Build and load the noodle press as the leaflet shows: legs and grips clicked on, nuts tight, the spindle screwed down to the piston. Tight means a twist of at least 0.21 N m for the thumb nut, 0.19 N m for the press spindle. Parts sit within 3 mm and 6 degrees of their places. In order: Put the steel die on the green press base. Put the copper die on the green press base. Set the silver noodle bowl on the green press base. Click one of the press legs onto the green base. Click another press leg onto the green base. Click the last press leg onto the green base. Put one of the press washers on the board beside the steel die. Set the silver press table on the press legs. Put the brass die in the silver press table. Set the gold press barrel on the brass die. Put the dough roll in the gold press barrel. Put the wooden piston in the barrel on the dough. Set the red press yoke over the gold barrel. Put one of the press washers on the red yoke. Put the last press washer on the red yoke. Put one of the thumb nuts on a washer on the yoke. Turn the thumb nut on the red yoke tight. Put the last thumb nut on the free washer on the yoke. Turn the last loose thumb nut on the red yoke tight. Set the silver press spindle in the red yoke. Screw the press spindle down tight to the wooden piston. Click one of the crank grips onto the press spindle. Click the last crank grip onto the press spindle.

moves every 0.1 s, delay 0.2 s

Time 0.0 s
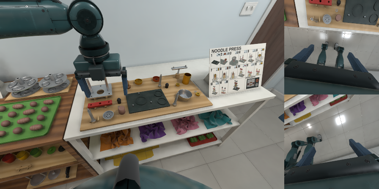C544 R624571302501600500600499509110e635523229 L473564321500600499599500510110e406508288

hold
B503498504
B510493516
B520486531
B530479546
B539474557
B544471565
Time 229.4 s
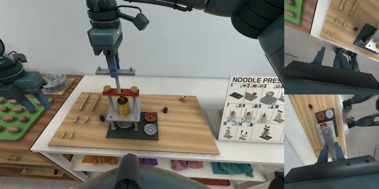C544 R482547326500600501496501400022e554502308 L416574313500600500599500513042e373524252

R500501511
R500503520500500499500
R500504518
R499503510
R500502503500500500500
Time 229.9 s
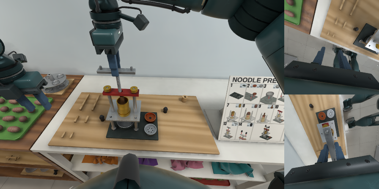C544 R482548332500600501495501400022e552503309 L416574313500600500599500513042e373524252

R500502500
R500505500
R500507500
R500505500
hold
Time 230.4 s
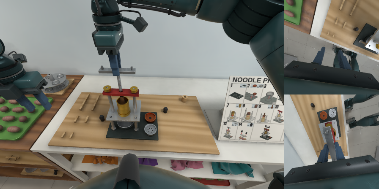C544 R482550333501600501495501400022e552505309 L416574313500600500599500513042e373524252

hold
R499500500500512500500
R499500501500525500500
R499500501500538500500
R499500501500548500500
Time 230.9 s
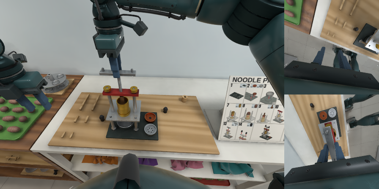C544 R482551333501600501483501401022e552504309 L416574313500600500599500513042e373524252

R499500502500554500500
R500500502500555500500e500489495
R500500502500555501500
R501500502501555501500
R501500502501555500500
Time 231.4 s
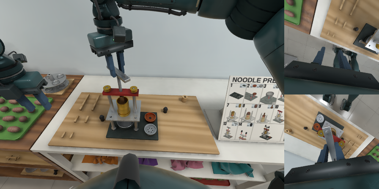C544 R482552334500600499411500454022e552500307 L416574313500600500599500513042e373524252

R501500503500555500500
R501500503500554500500
R502500503501553500500
R502501502501544500500e498488492
R502501502501532500515
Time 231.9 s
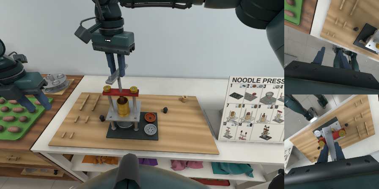C544 R482552334498600499414499550022e552495304 L416574313500600500599500513042e373524253

R501501503500517499512
R501501503
hold
R500498499
R500490500
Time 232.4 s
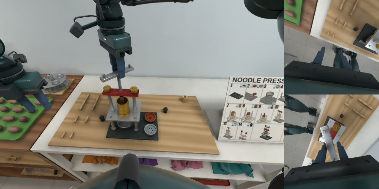C544 R483552334498600500440499580034e551493302 L416574313500600500599500513042e373524252

R499483502
R495487510501500500500
R491495519501500500466
R490502524
R490506522500500499500
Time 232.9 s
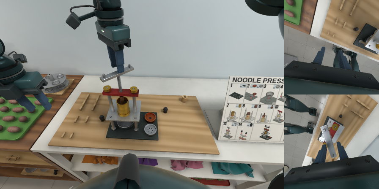C544 R481546337499600501440498580034e547493302 L416574313500600500599500513042e373524252

R494512514
R498515505
R500511501
hold
hold
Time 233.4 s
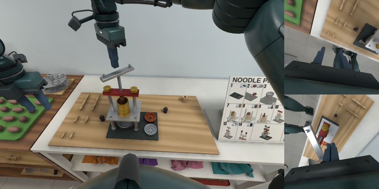C544 R478551345500600501440499580000e541499304 L416574313500600500599500513042e373524252

hold
R509500501500496500500
R519500502500491500500
R529500496500486500500
R534500487500482500500
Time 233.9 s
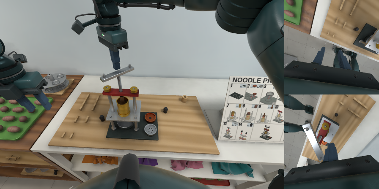C544 R482552345500600501435499576000e545498305 L416574313500600500599500513042e373524252

R530500475500481500500
R520500465500481500500
R504500460500480500500
R489500462499480499500
R474500470499481499500
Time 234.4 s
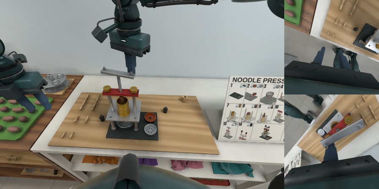C544 R494552331499600502413498549000e563493303 L416574313500600500599500513042e372524252

R465501480500481500500
R461501496500481500500
R462501510499480500500
R469501524499480500500
R480501534500481501500
